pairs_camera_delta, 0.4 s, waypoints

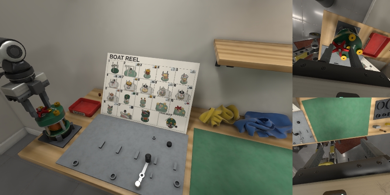R 396 4 198, 0 81 58, 97 13 -18, 110. L -376 41 508, 0 81 58, 24 -57 79, 46. Base. Head 13 36. Camera 481, 0 -81 -58

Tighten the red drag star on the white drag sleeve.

R: position x=+0 y=+0 z=+0 | L: position x=+3 y=+2 z=-2 rotation rx=-0.1 ry=+43.2 rz=+31.4 grip=-10 | base forward=+0 left=+0 turn_left=+0.0
